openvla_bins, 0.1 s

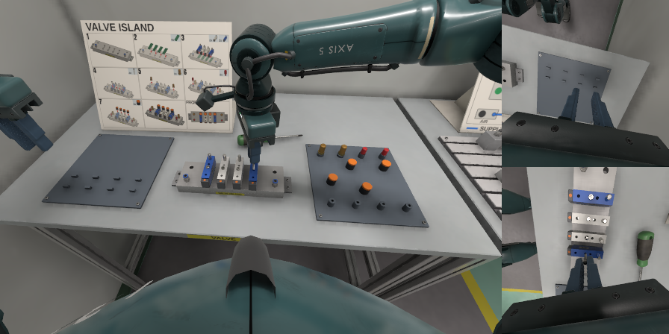R 6 -26 465, 0 67 74, -24 -72 65, 8. L -410 -46 408, 0 67 75, -100 -5 5, 24. Base. Head 0 48. Camera 428, 0 -67 -74

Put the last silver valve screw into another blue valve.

128 129 129 128 128 128 1 128 128 128 128 128 128 56 128 128 128 128 128
